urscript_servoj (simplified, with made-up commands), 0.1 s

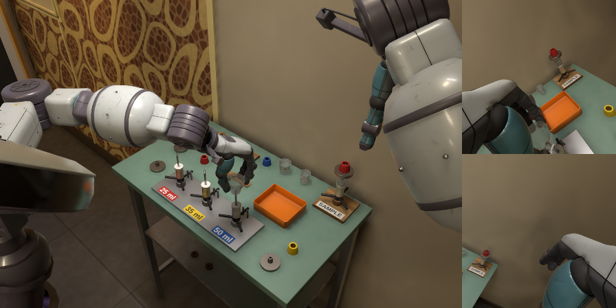R joints 114 37 -47 107 67 -115 55, 678 -143 545, 0 0 -100, 100 0 0, 119, tips 21 -13 152, 30 130 154, 6 130 155. L joints 99 63 -78 128 51 -78 68, 640 215 187, 0 -1 -100, -100 -1 0, 39, tips 21 -27 153, 34 -86 155, 9 -87 154. Torso joints 482. Base. Camera 120 -386 934, 50 59 -63, 75 -66 -2
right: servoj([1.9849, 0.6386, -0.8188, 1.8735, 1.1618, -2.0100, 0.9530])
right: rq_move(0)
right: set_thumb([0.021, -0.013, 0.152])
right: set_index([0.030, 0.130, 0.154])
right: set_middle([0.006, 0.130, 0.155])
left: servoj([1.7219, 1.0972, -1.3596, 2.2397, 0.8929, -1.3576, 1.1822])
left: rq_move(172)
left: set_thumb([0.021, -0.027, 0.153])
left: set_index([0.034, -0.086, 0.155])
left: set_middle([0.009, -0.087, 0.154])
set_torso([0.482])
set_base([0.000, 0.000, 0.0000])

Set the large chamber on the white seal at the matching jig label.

right: servoj([1.9850, 0.6378, -0.8195, 1.8725, 1.1612, -2.0098, 0.9526])
left: servoj([1.6934, 1.0964, -1.3698, 2.2343, 0.8593, -1.3372, 1.1898])
left: rq_move(203)
left: set_thumb([0.021, -0.034, 0.152])
left: set_index([0.034, -0.083, 0.154])
left: set_middle([0.009, -0.085, 0.154])
set_base([0.000, 0.000, -0.0003])
